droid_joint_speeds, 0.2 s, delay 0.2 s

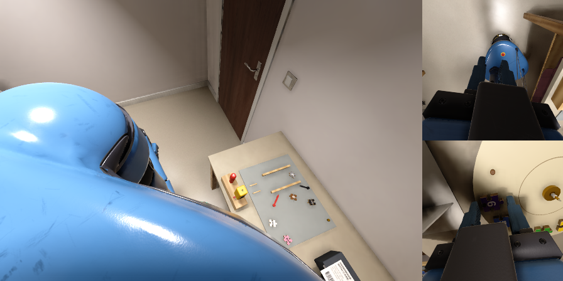R joints 93 32 40 0 -72 -142, 58 -732 59, 0 0 -100, 77 -64 0, 49. L joints 61 -8 122 0 -113 -22, 219 471 205, 0 0 -100, 64 -77 0, 26. Torso joints 837. Base. Camera 88 34 948, 45 27 -85, 52 -86 0

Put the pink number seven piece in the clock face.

[-0.05, -0.21, 0.94, 0.00, -0.72, 0.22, 0.48, 0.00, 0.00, 0.01, 0.00, 0.00, 0.00, 0.72, 0.000, 0.000, 0.000, 0.00]
